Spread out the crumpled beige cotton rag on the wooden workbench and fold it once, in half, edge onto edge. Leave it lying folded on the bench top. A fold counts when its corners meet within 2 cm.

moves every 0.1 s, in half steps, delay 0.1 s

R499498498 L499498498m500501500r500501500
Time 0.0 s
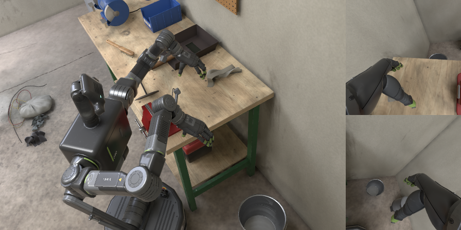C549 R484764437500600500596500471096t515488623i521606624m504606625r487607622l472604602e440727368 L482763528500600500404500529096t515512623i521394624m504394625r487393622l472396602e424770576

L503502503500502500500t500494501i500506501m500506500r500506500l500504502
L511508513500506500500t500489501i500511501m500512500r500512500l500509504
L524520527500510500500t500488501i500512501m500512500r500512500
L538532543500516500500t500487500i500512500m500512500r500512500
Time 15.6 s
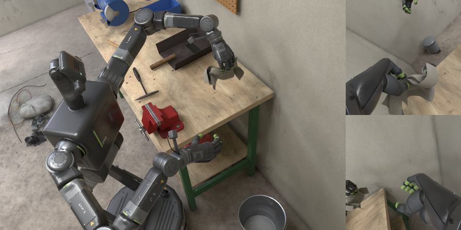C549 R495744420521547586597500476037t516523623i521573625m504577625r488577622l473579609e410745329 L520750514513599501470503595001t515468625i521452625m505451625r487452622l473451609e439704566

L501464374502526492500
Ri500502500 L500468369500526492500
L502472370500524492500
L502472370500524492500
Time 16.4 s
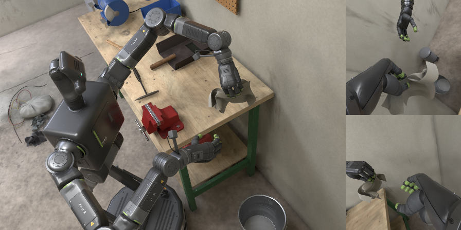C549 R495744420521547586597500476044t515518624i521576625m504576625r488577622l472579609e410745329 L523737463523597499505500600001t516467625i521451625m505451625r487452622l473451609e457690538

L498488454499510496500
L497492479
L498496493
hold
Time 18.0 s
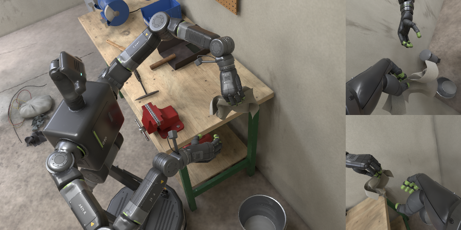C549 R495744420521547586597500476044t515518624i521576625m504576625r488577622l472579609e410745329 L523735453526597497512500599001t516467625i521451625m505451625r487452622l473451609e461691531

E485457
E477434
E475428
E481445
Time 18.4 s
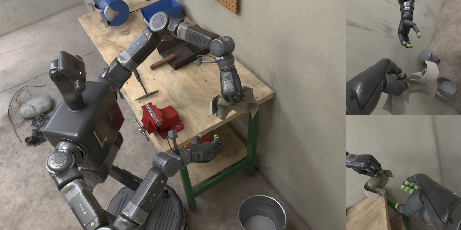C549 R495744420521547586597500476044t515518624i521576625m504576625r488577622l472579609e410745329 L523735453526597497512500599001t516467625i521451625m505451625r487452622l473451609e461691531

hold
hold
hold
hold
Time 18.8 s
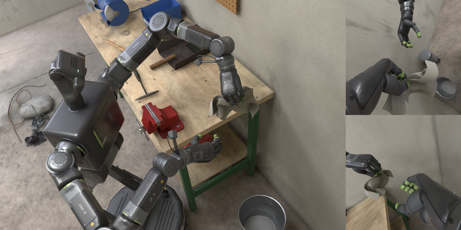C549 R495744420521547586597500476044t515518624i521576625m504576625r488577622l472579609e410745329 L523735453526597497512500599001t516467625i521451625m505451625r487452622l473451609e461691531

hold
hold
hold
hold
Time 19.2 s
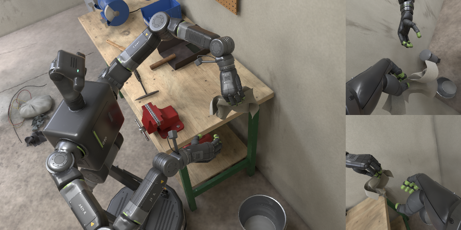C549 R495744420521547586597500476044t515518624i521576625m504576625r488577622l472579609e410745329 L523735453526597497512500599001t516467625i521451625m505451625r487452622l473451609e461691531

R498496502502500500500t500502500i500499500m500499500r500498500l500499500 L497494504496498501500
R497492504507500505500t500505500i500495500m500495500r500495500l500493500 L497492508492498501500
R495488505513502508500t500505500r500495500l500490500 L496488514484496502500
R495484507518504513500t500505500i500495500m500495500r500495500l500496500 L495484519477494503500
R493482509522506515500t500504500i500495500m500495500r500495500l500497500 L496480526469490505500
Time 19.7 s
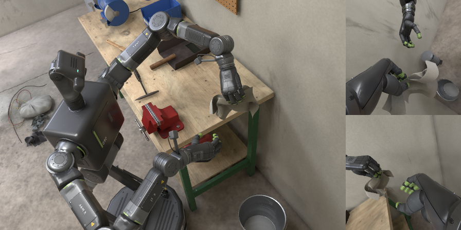C549 R495743421520543588597504476036t515521624i521572625m504572625r488573622l472573609e410745329 L523734454525596492511506599001t516467625i521451625m505451625r487452622l473451609e460692534

R492478511526506518500t500504500r500496500 L496478528465490505500
R492478511529506521500t500504499m500499500r500497500l500498500 L496478530463490507500
R492476511529508521500t501512497i500494498m500497499 L494476529461490504500
R492478511529508521500t500502500i500499500m500499500 L496478530461490504500
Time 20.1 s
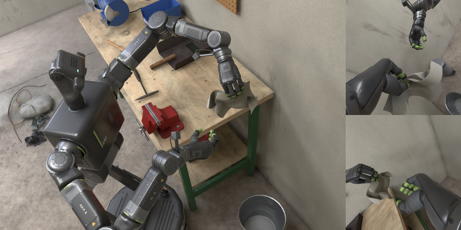C549 R494739423519530593594520474027t515526624i521567625m504568625r488568622l472570609e411746330 L522730458523593472504528596001t516467625i521451625m505451625r487452622l473451609e457698545

R492476513529506521500t500505499i500497500m500498500 L494478529461490506500
R492478513529506521500t500495502i500503501m500501501 L494478527461490506500
R492478511530506519500t500496501 L494478527463490507500
R491480509526506516500 L494482525467490505500
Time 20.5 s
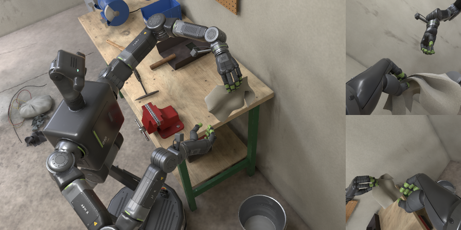C549 R493734426521514597589539475019t515531623i521565625m504566625r488567622l472570609e412748332 L522726464523583449496553585001t516467625i521451625m505451626r487452622l473451609e452708555

R493482507522506515500 L495484519473492504500
R493486505517504511500e504498503 L494486513482494501500
R495490503511502508500e502498500 L493488507488496500500
L495492503494496501500
